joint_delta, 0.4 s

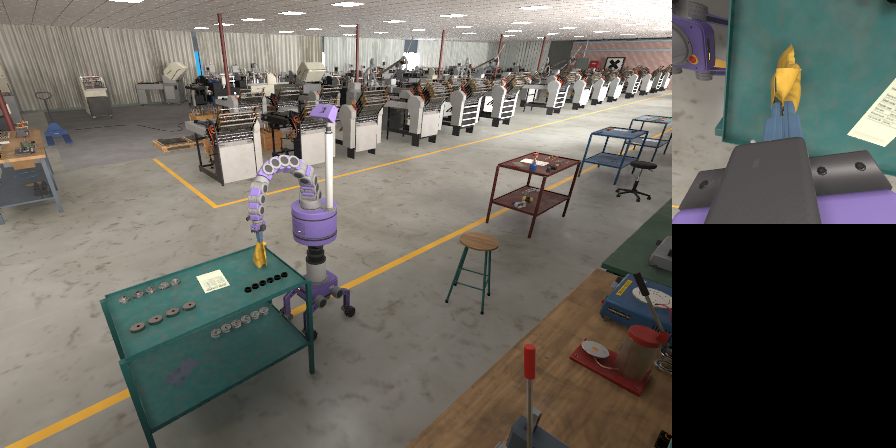R joints -35 12 25 21 -47 19 -83, 537 109 193, -2 1 -100, 92 40 -1, 2. Torso joints 154. Base. Camera 1516 1916 1256, -61 -67 -43, -74 67 0

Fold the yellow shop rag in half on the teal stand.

R413548519446605502379498 B500500500
